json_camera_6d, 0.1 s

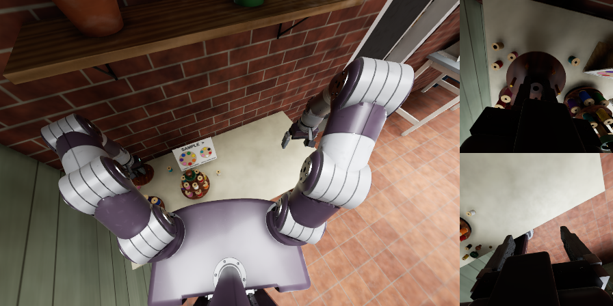R 296 -40 730, 0 51 86, 100 -8 5, 94. L -472 103 843, 0 50 87, 90 -38 22, 25. Base. Camera 1740, 0 -51 -86
{"right": {"position": [0.296, -0.040, 0.730], "rotation": [-0.096, -0.856, 0.508, 0.995, -0.083, 0.049], "gripper": 0.094}, "left": {"position": [-0.472, 0.103, 0.843], "rotation": [-0.438, -0.782, 0.443, 0.899, -0.379, 0.220], "gripper": 0.025}, "base": [0.000, 0.000, 0.000]}

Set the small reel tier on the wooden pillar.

{"right": {"position": [0.296, -0.041, 0.731], "rotation": [-0.096, -0.857, 0.507, 0.995, -0.083, 0.049], "gripper": 0.094}, "left": {"position": [-0.472, 0.106, 0.787], "rotation": [-0.438, -0.777, 0.452, 0.899, -0.379, 0.220], "gripper": 0.016}, "base": [0.000, 0.000, 0.000]}
